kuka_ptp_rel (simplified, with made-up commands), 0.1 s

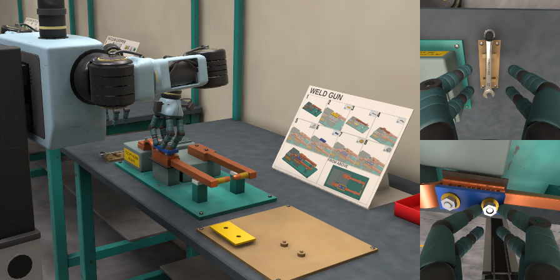R joints 91 0 -99 75 -78 84 -18, 413 79 130, -17 0 -99, 4 -100 0, 21, tips 19 -18 131, 19 19 131, -19 17 130, -19 -17 131. L joints 109 78 -119 101 -90 78 106, 449 425 130, 3 3 -100, 11 99 3, 49, tips 19 33 131, 19 -32 131, -19 -32 131, -19 33 131. Torso joints 766. Base. Camera -524 -1289 611, 60 75 -27, 78 -63 1

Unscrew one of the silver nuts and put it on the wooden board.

R: PTP_REL {A1 0.56, A2 0.92, A3 -0.52, A4 1.61, A5 -0.36, A6 -2.56, A7 13.28}
R: GRIP(20.4)
L: GRIP(49.4)
